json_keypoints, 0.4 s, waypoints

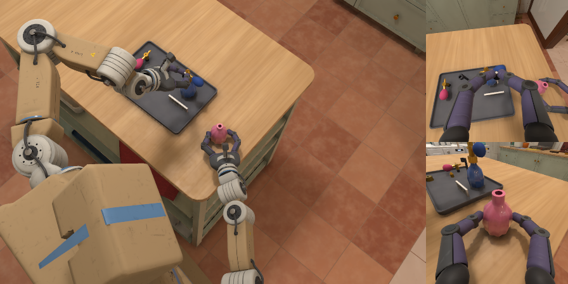R 494 181 38, 51 79 -34, 84 -55 0, 48, tips 0 -32 146, 0 33 146. L 484 341 203, 77 5 -64, 6 -100 0, 1, tips 0 8 145, 0 -9 146. Base. Camera 44 -206 1298, 30 27 -91, 75 -66 5
{"right": {"points": [432.2, 86.6, 77.9, 465.1, 200.0, 37.7, 522.4, 162.7, 37.4], "thumb": [0.0, -32.0, 145.9], "index": [0.0, 33.0, 146.3]}, "left": {"points": [391.7, 335.8, 279.0, 484.6, 331.0, 202.5, 483.4, 351.8, 202.6], "thumb": [0.0, 8.4, 145.5], "index": [0.0, -9.1, 145.8]}, "base": [0.0, 0.0, 0.000]}

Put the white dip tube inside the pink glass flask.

{"right": {"points": [432.2, 86.8, 77.7, 471.4, 196.2, 37.5, 516.2, 167.0, 37.2], "thumb": [0.0, -22.5, 143.9], "index": [0.0, 19.9, 143.6]}, "left": {"points": [404.5, 217.6, 267.3, 489.4, 181.1, 190.1, 495.3, 200.5, 190.1], "thumb": [0.0, 0.0, 141.9], "index": [0.0, 3.7, 139.9]}}
